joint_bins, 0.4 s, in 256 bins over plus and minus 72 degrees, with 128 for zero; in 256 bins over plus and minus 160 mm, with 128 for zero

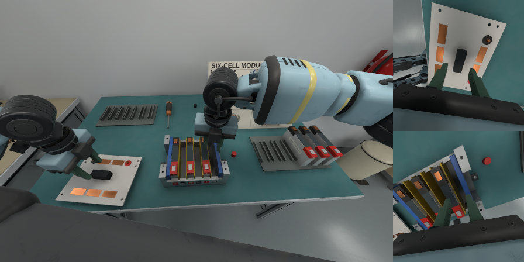R joints 124 14 -96 99 -82 85 -97, 443 2 123, -1 0 -100, 2 -100 -1, 32. L joints 135 88 -111 137 91 -89 144, 323 369 95, -1 -1 -100, 100 8 -1, 46. Torso joints 422. Base. Head 9 48. Camera 184 13 478, 67 11 -74, 16 -99 0

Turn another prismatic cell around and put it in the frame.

130 150 125 133 129 129 184 87 128 128 128 128 128 128 128 106 128 128 128 128 128 128
